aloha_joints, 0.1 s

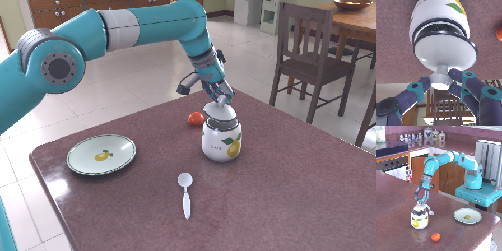R joints -1 55 38 -19 69 -108, 690 5 167, 47 0 -88, 0 100 0, 18, tips 0 -16 122, 10 17 123, -10 15 122. Torso joints 531. Camera 219 -510 513, 49 70 -52, 81 -59 -2
[-0.009, 0.952, 0.672, -0.334, 1.208, -1.893, 0.17, 0.000, -0.016, 0.122, 0.010, 0.017, 0.123, -0.010, 0.015, 0.122, 0.531]

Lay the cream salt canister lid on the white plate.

[-0.016, 0.924, 0.693, -0.348, 1.216, -1.883, 0.03, 0.000, -0.004, 0.117, 0.010, 0.007, 0.120, -0.010, 0.007, 0.120, 0.531]
